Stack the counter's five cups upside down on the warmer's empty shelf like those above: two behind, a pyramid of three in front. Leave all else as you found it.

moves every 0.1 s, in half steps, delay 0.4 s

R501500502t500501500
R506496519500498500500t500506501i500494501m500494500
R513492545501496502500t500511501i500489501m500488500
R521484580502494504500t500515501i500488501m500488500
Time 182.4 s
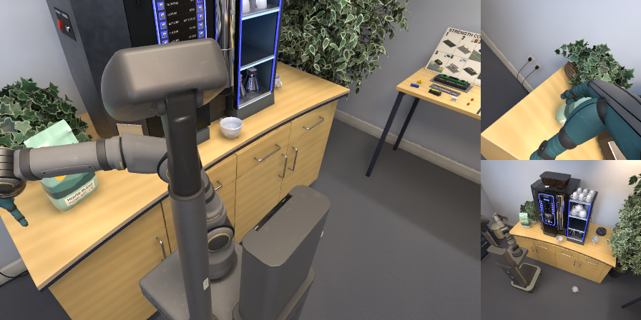C540 R373637368498600499424500565081t513490603i518589604m503589605e471600373

R528478606502492506500t500513500i500489500m500488500
R531474619503490507500t500511500i500489500m500488500
R534476625503488507500t500512500i500489500m500488500
R532478626504488509500t500506500i500490500m500490500
R528478627504488509500t500504500i500495500m500495500
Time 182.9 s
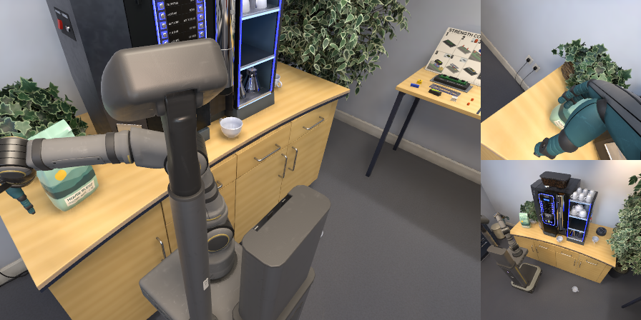C540 R377634382496600500422497562056t513506605i518574606m503575605e477599377

R526480626504488509500t500500499i500499500m500499500
R522484628504486509500t500508499i500495499m500498499
R519492627504484509500t500501500i500499500m500499500
R517500627505484511500t500504500i500496500m500498500
R514512629505484511500t500499500i500501500
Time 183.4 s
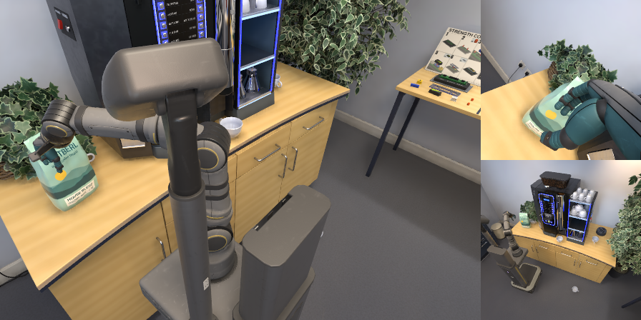C540 R382630408490599501417491555037t513514604i518564606m503564605e487598382

R512520630505482511500t500499500
R502530627505480513500
R492540623508480514500
R476552612509478516500m500501500
R463564601510478518500e385534532
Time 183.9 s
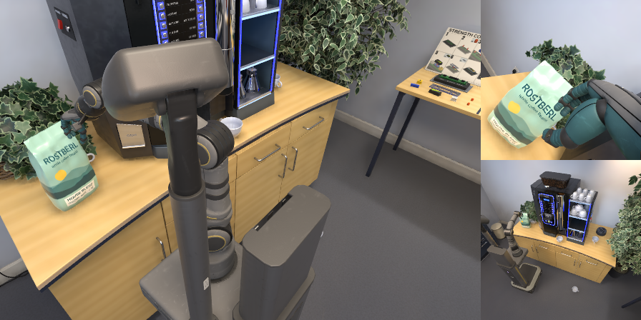C540 R385631440481598502411482542032t513517604i518562605m503562605e484598384

R453580583508478518500
R447592564507478517500
R442600547506478515500
R435606532506480515500
R434598519504482514500
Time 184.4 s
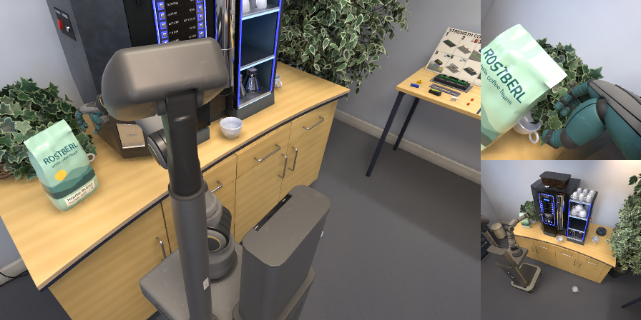C540 R378645463469595503408469525034t513516604i518562605m503563605e460604389

R441584510503486512500
R458556503
R478528499
hold
R498500496
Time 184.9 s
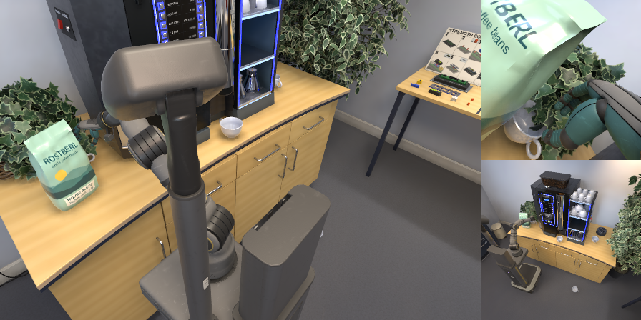C540 R365665469461592502409461512034t513516604i518562605m503563605e447616401

hold
hold
hold
R490524498500498500500
R481552497e479526507
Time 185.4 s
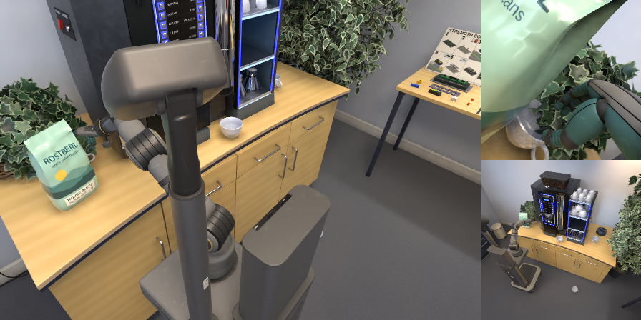C540 R363669469459591502409459510034t513516604i518562605m503563605e445618402

R478574499e474532511
R484578498501500502500e477532512
R491572499
R497564499
R500540500
R500518500
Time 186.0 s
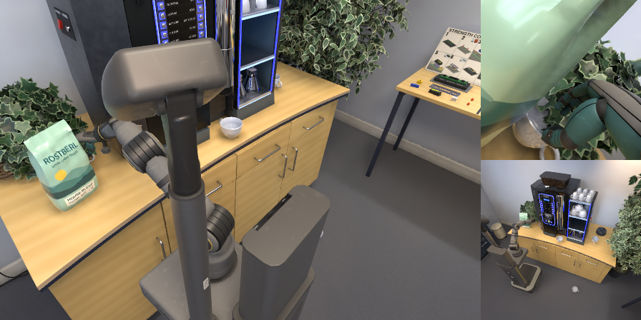C540 R359678468459591502409459509034t513516604i518562605m503563605e441623404

hold
hold
hold
hold
hold
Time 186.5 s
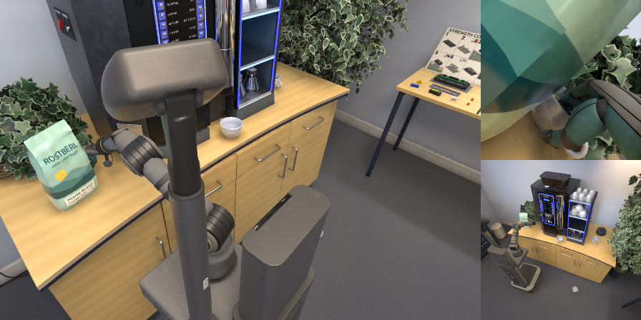C540 R358688468459591502409459509034t513516604i518562605m503563605e440626406

R501498502
hold
R503498501
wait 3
Rt500502500i500498500m500497500
Rt500504500i500495500m500495500
Rt500504500
Rt500504500i500495500m500495500
Rt500503500i500495500m500495500
Rt500503500i500495500m500495500
Rt500503500i500495500m500495500
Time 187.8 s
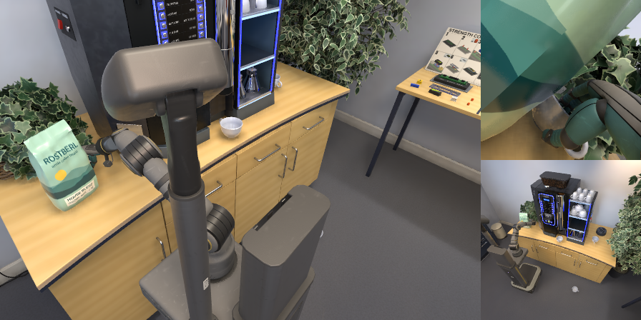C540 R359688468459591502409459509028t513519604i518559605m504559605e440626406

Rt500504500i500495500m500495500
Rt500504500i500495500m500495500
Rt500504500i500495500m500495500
Rt500504500i500495500m500495500
Rt500504500i500495500m500495500
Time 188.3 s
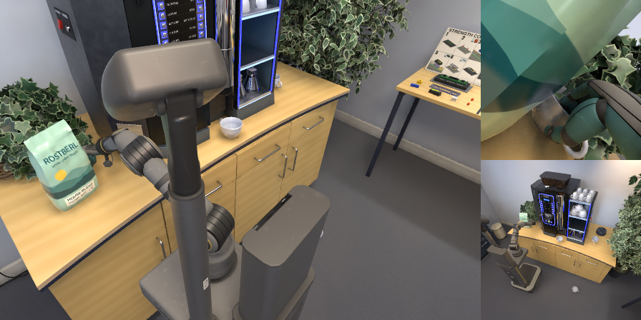C540 R359688468459591502409459509017t513523604i518552605m504552605e440626406

Rt500504500i500497500m500495500
Rt500504500i500500499
Rt499500500i500498499m500499499
Rt500508498i499493498m500497498
R501496502t501515494i499487495m500494496
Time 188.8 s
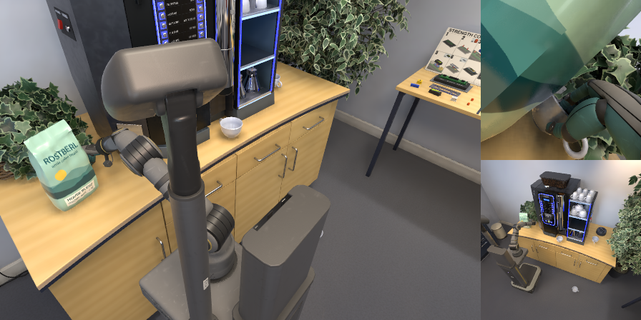C540 R359688468459591502409459509004t513529604i518545606m503545606e440626406

R505476511t502521491i499485493m501492496
R509454520
R511436526i499486494m501491496
R515428524500502500500
R515424520500508500500
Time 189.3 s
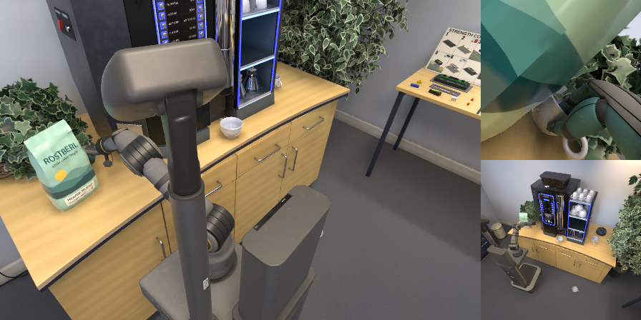C540 R359688468459591502409459509000t513531604i518543605m503544605e440626406

R516422513500516500500
R516412502501528502500
R521400493501536502500e528444438
R528392484501544502500
R534392479500550500500t503521491i498488494
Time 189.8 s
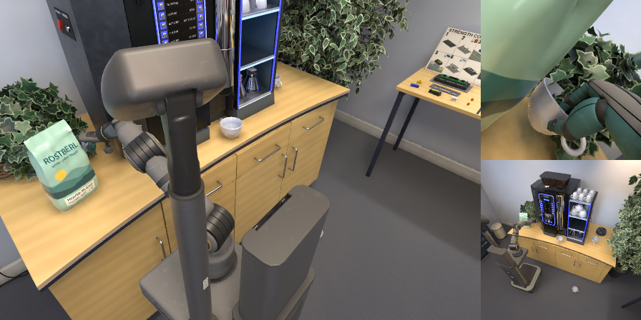C540 R362672473460591504410459513000t513531604i518542605m505544606e443621405

R541398474500554500500
R547406471500556500500
R548418469500556500500e526476408
R549430466500556500500
R551442456500556500500
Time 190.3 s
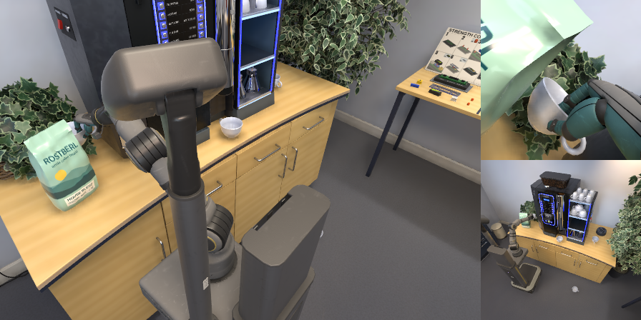C540 R368649470463591517420459543000t513531604i519542605m505544606e453608389

R556450448502558499500
R560458437502558499500
R563468429502558499500t504521491i497489495m499490494
R567484423502558499500
R572500419502558499500
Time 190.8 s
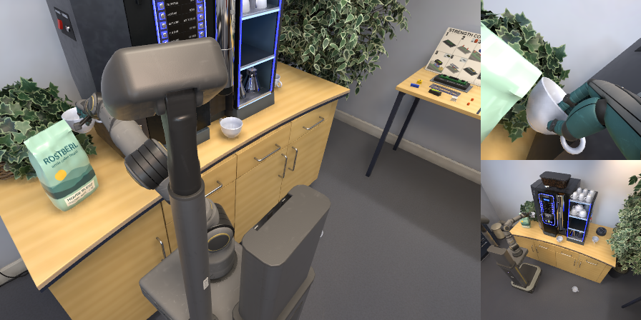C540 R379636463472592529442460571000t513531604i520542605m505544606e454608366

R572516415502556499500
R572526415501554497500i495488494m503493496
R571532417501550497500e491604434
R569536423499548498500
R560534433499540498500
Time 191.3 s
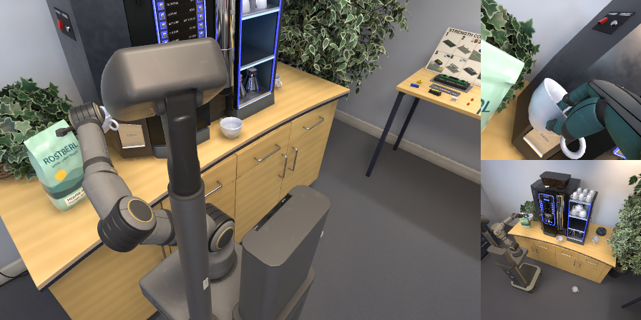C540 R397632445489591540483459590000t515530604i521542605m501543605e447627340

R548528445499532498500t501521491i494488494m500491495
R529518466499520498500
R513508486
hold
hold
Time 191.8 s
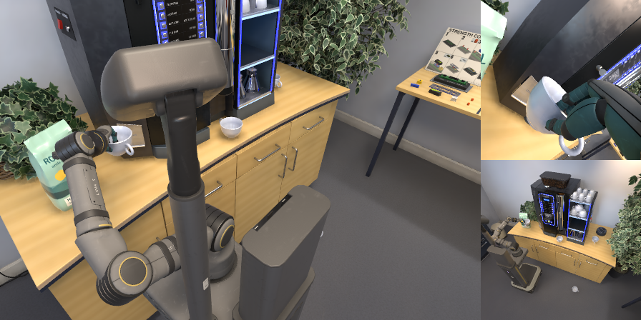C540 R412640428502591541513459590000t515530604i522541605m504544606e448646328

R501498502
R501498502501500497500
hold
B500498500
B499493502
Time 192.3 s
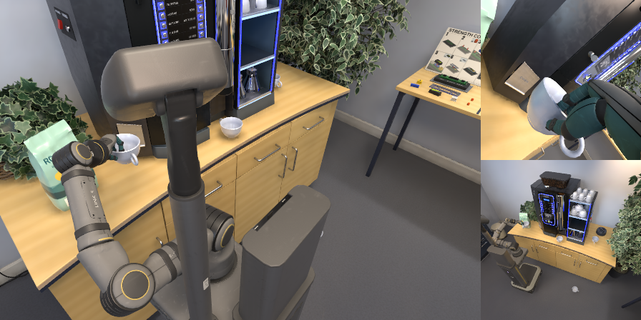C540 R414641426504591541517459590000t515530604i521542605m503544606e448648327

B497485504
B496477505
B495469507
B494462509
B492455511
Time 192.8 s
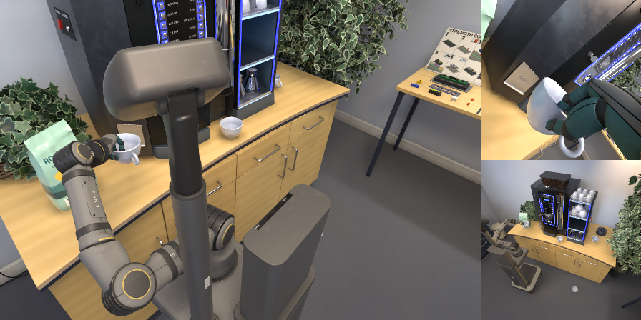C540 R415641428505591541516459590000t515530604i521542605m503544606e451648329

B491449512
Ri495486494m501490495 B491443513
B491438514
B490435516
B489432516
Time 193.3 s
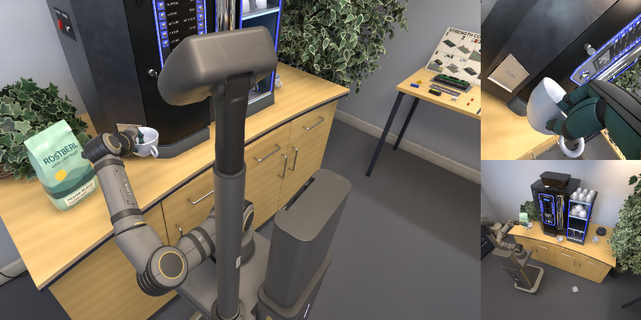C540 R430641439504591541513459590000t515530604i521542605m503544606e469648341

Ri497488494m498493496 B489430516
B489428517
B489428517
Rt502522490i498489494m501491494 B489429517
B489431516
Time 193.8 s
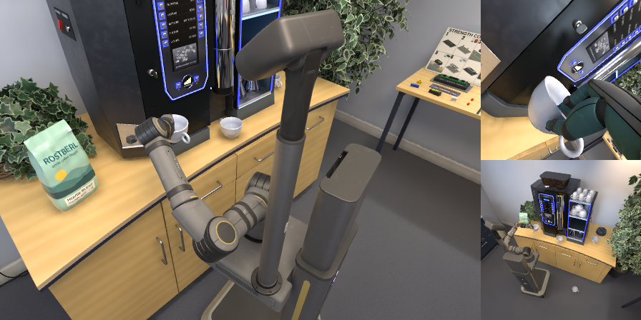C540 R453641459501591541508459591000t515530604i519541605m505543606e497649363

B489434516
Ri494487494m498492496 B490438515
B491442514
B491447512
Rt502521491i496487494m499490494 B492452511
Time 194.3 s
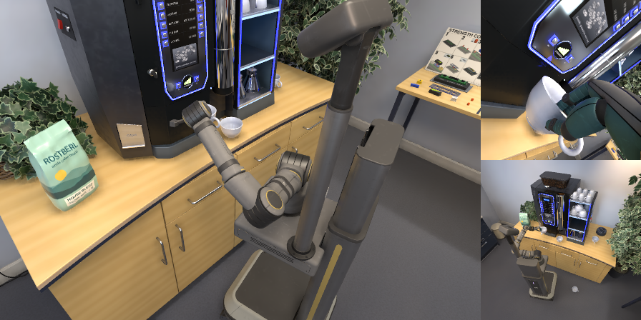C540 R476641481499591541502459591000t515530604i522540604m507544606e525649388

B493459510
B495466508
B496474506
B497482504
B498490503
